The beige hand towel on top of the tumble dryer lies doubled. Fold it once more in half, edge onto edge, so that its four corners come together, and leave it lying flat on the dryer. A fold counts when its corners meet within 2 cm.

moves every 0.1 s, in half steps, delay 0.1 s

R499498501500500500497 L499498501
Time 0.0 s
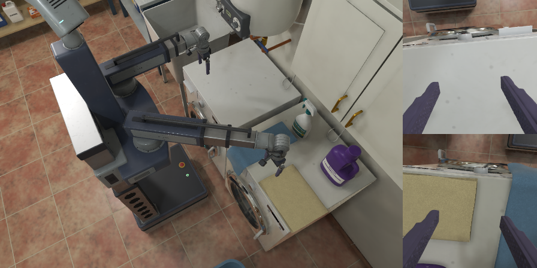C562 R567819376500600500452500588080e542756381 L488819530500600500452500588080e466756518

R500498494
R499498483500502500495
R500498465500504500505 L500498500
R498498449500506500497
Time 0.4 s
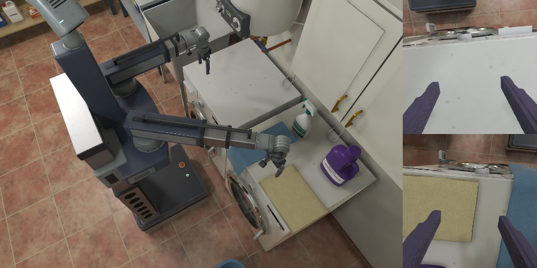C562 R567819374500600500453500588075e542756379 L487819530500600500452500588080e466756518

R497498432500508500500
R495498420500508500497
R493498413500508500500
R490498410500510500500
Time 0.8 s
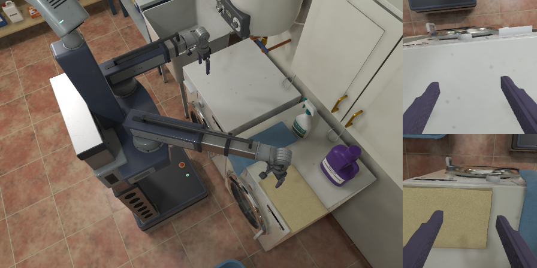C562 R566819357500600501458499591069e542756364 L488819530500600500452500588080e466756518

R489498417499510499500
R487498426497508500495
R486498441499506501500
R490498461500504500500
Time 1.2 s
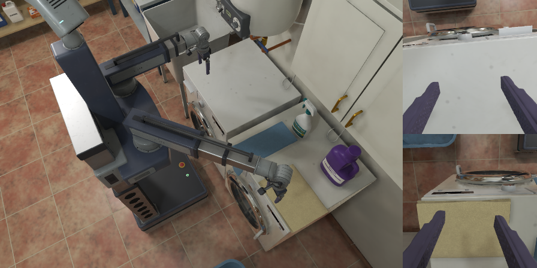C562 R564819342500600500463500593064e541756351 L488819530500600500452500588080e466756518

R493498478
hold
hold
hold
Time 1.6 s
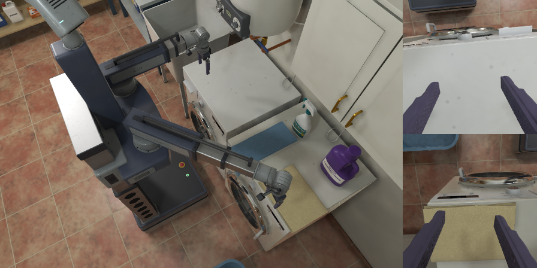C562 R563819339500600500464500593064e540756349 L488819530500600500452500588080e466756518

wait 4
R500498503500504500500 L497498503
R502498504501506499500 L495498506500498500500
R506498505503510497500 L493498510
R507498504506512497500 L491498513500496500500
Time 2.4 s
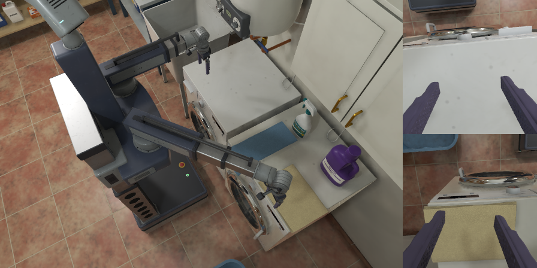C562 R564819339501600501467499594064e540756349 L487819530500600500451500587080e465756518

R509498505506516497500 L489498517500496500500
R512498505507520495503 L488498519500494500500
R515496508507524495500 L485498522500494500500
R516496506510528495500 L484498523500492500500
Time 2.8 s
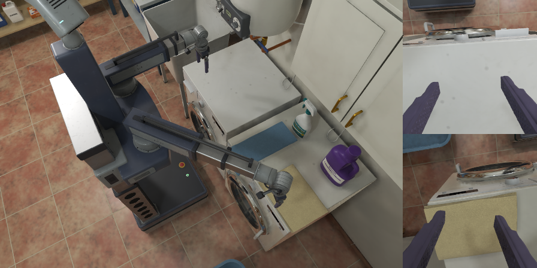C562 R565819340503600504477497597064e541756348 L485819533500600500449500586080e464756520

R519496506513530495500 L481498526500492500500
R522494506513532495495 L480498528500492500500
R523494507513534495500 L477498528500492500500
R522492509514534494500 L476498529500492500500
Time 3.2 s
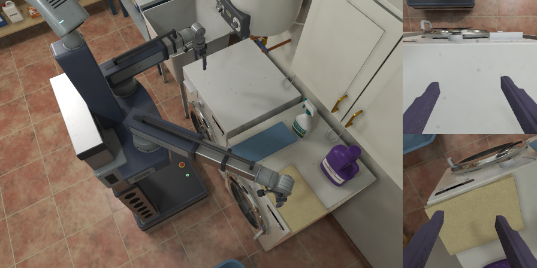C562 R570819341509599512500488599067e542756345 L481819539500600500444500583080e460756525

R520492508515534495505 L476498527500492500500
R520492508514534497500 L476498527500490500500
R522490506514532497500 L477498528500490500500
R522490506515532498500 L477498528500492500500
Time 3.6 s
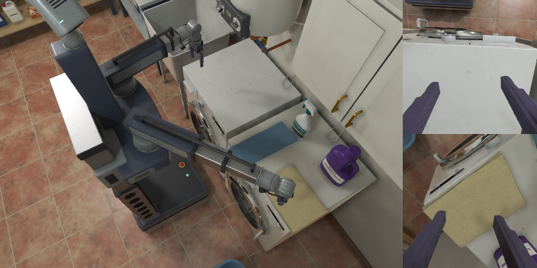C562 R574818342514597518521479595062e542756343 L477819543500600500439500579080e457756528

R523488505515534498500 L476498527501492501500
R523488505517534499500 L474498525501490501500
R521488503518532498503 L476500524500490500500
R521488503518532498500 L474500525500492500500
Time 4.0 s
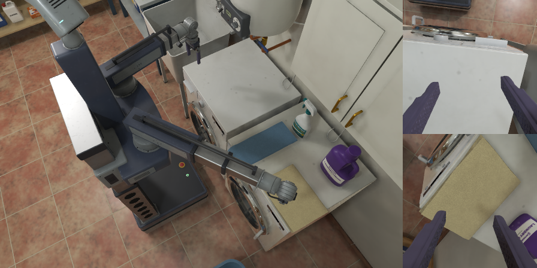C562 R579815343521594526545467583065e544756339 L471819549500600500433500575080e452756533

R519488503517532499495 L474500522500492500500
R520486502518532501494 L473498524500492500500
R520486502518532501500 L473498524500492500500
R521484500520532502500 L473498524500490500500
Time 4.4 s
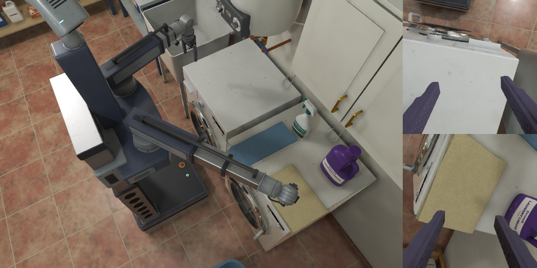C562 R583814344527591531560459569061e544756337 L467819553500600500430500571080e449756536

R520484502520532502500 L474498522500490500500
R521482500521532500500 L474498522501490501500
R521482500521530500500 L474498522501492501500
R523482499521530503500 L471498523500492500500
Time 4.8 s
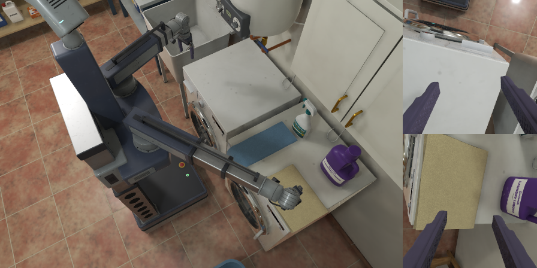C562 R587811344534587537574451546059e544756333 L461819558500600500425500566080e445756539

R523482499521530503503 L471498523500492500500
R520480499521530503500 L471500523500490500500
R518480498524530503500 L471500523500492500500
R518480498524528503500 L470498521500492500500
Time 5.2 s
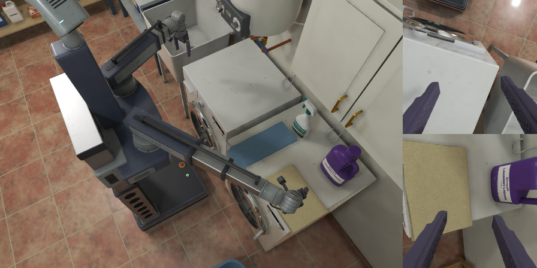C562 R592807343541581542583448518060e545756329 L455819563500600500420500561080e439756543

R520480496523528505495 L470498518500492500500
R520480493523528505494 L468500517500490500500
R520478493526528504500 L468500517500490500500
R517476494526528504504 L471498517501490501500
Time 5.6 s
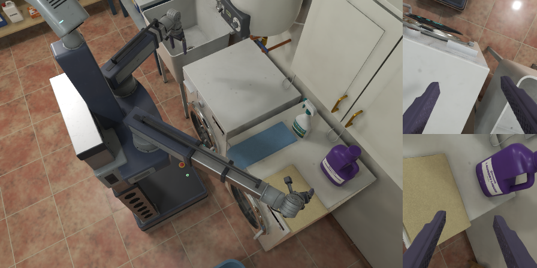C562 R596803342547575546586450492060e545756326 L449819566501600500417501556080e434756546

R518476495527528506500 L471500517501492501500
R518478495527526506500 L470500518500492500500
R518478495526524507500 L470500516500492500500
R517476494527526506500 L470500516500490500500
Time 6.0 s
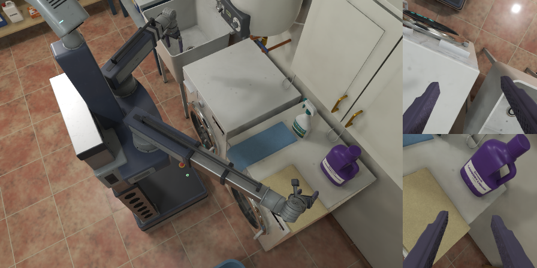C562 R600799341553568550585458467056e546756323 L443819570500600500414500550080e429756548

R518474492527526506503 L470500516500490500500
R517474491527524506500 L470500516500492500500
R517474491529524507495 L471500514499492501500
R517474491529524507500 L469500513499492501500
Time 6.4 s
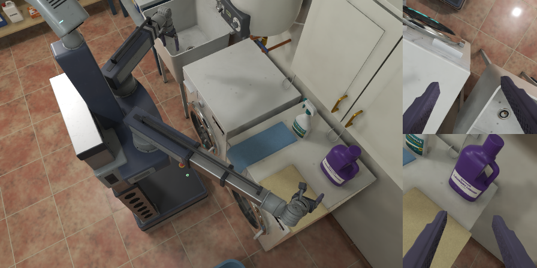C562 R604795339559561553578471445059e546756320 L436819572501600500411500545080e424756551

R517474491529522507500 L469500513500492500500
R516474488529522507500 L467500513501490501500
R516472485530522509500 L468500511501490501500
R513472485531522507500 L468500511500492500500
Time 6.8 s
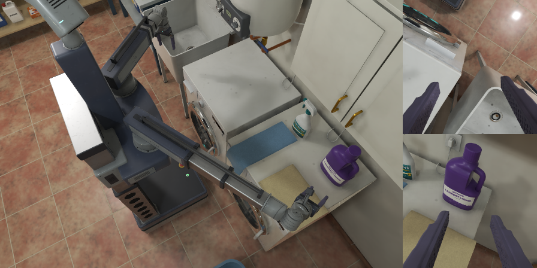C562 R607790336565553554569488429054e546756316 L430819575500600500408500539080e419756552

R513472485531520507500 L468500511500492500500
R514472488531520507500 L467500513500492500500
R514472488531518507503 L468500511500490500500
R512472487531518507500 L468500509500490500500
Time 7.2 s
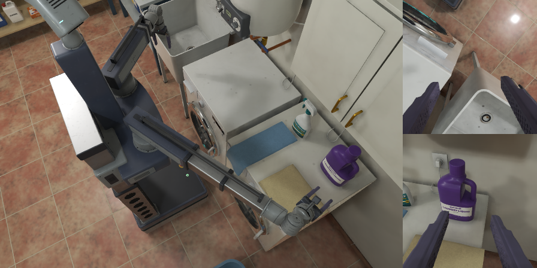C562 R610785334570546556560506420054e546756314 L424819577500600500406500534080e415756553

R513472485531518507500 L468500509500492500500
R513470482533518508500 L468500509500492500500
R513470482533516508497 L469500507500492500500
R512470481533516508500 L469500507500490503500
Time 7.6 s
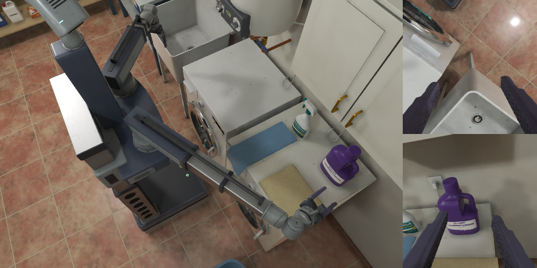C562 R612780331574537556548529417057e546756311 L417819578501600500404501528080e410756554

R512470481534516507500 L468500506500490503500
R510470480534516507493 L466500507500492500500
R509470478534514507500 L465500506500492500500
R508470480534514507500 L465500506500492500500
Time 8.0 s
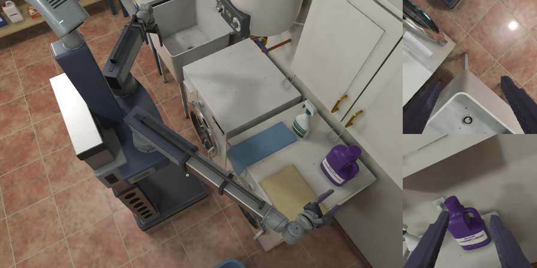C562 R615774326578528555537551422050e546756307 L411819579500600500402500522080e405756555

R508470480534512507500 L466500504500490500500
R507470477536512508500 L466500504500490500500
R507470474536512508500 L468500503500492500500
R507470477536510508503 L468500503500492500500
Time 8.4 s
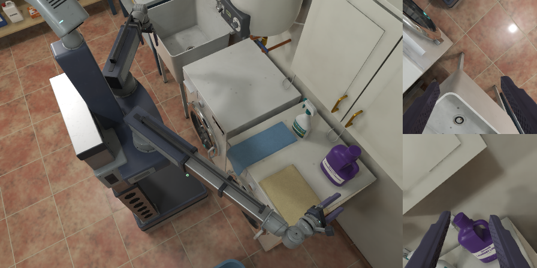C562 R617768321582518554525573436050e546756303 L403819580500600500401500515080e398756555

R507470477534510507500 L468500503500492500500
R507470474534510507500 L468500503499490501500
R506472476534508507500 L470500503500492503500
R503474479533506506503 L472500504501492501500
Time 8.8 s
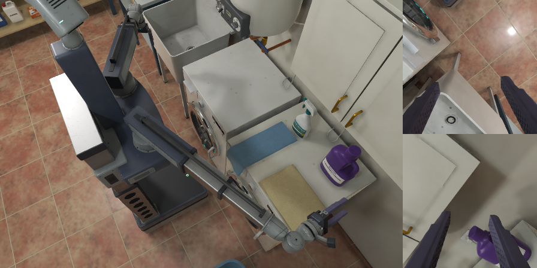C562 R618763316585511551518586453051e546756300 L397819580501600500400501509080e395756556

R502476483529506504496 L476500503500494500500
R501478484524504503495 L477500501500494500500
R501482487520504502500 L482500502500496500500
R501486487516504504500 L486500501500496500500
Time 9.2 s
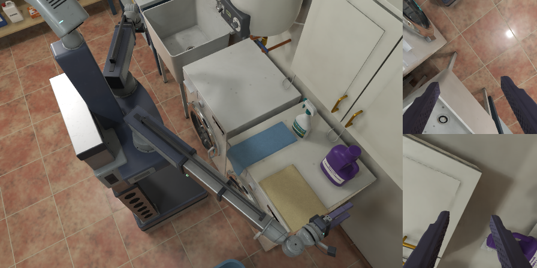C562 R619758312587503550513595473049e545756297 L391819580500600500400500504080e390756555

R502490491511502502500 L490500502
R503492494507502501500 L492500500500498500500
R501494499504500501500
hold
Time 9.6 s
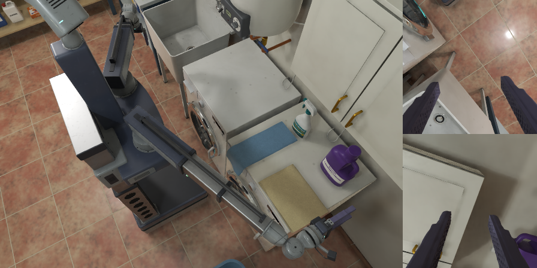C562 R619757310588500548511597479049e545756296 L389819580500600500400500503080e389756556

R499498501500500500500
hold
hold
R501500501 L501502501
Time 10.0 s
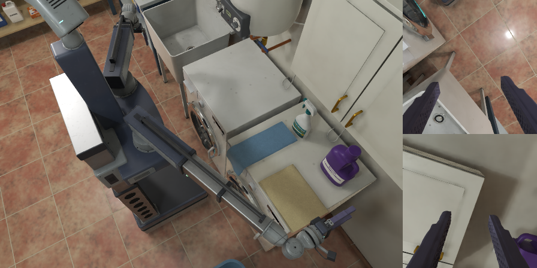C562 R619757310588500548511597480049e545756296 L389819580500600500400500502080e389756555

R501508501e501510499 L501508501e501510501
R501516501e500518500 L500516500e501518501
R500522503e500526500 L499524501e501526501
R500528503e500532500 L499532501e501532501
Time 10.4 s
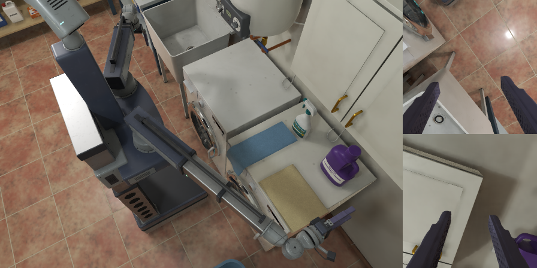C562 R619758310588500548511597480049e545758296 L389821580500600500400500502080e389758555

R500536503e500538500 L500538503e501538501
R501542501e500542500 L501544501e501542501
R500550500e500546500 L501550501e501546501
R500556500e500548500 L500556500e501548501
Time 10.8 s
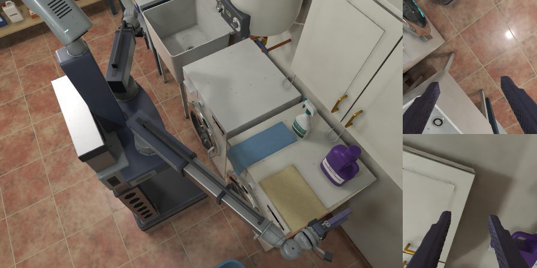C562 R619766310588500548511597480049e545766296 L389828580500600500400500502080e389766555

R499558501e500548500 L500560500e501548501
R500554503e500546500 L499558501e501546501
R500550503e500546500 L500560503e501546501
R501552501e501548499 L500562503e501548501
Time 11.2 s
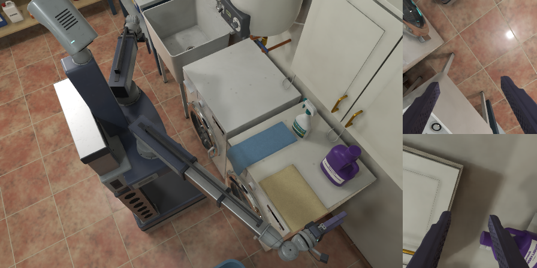C562 R619777310588502548510597480049e545776296 L389838580500600500400500502080e389776555

R500550500e500546500 L500560500e501546501
R500548500e500546500 L500558500e500546500
R499548501e500546500 L500558500e501546501
R500548503e500546500 L500558503e501546501
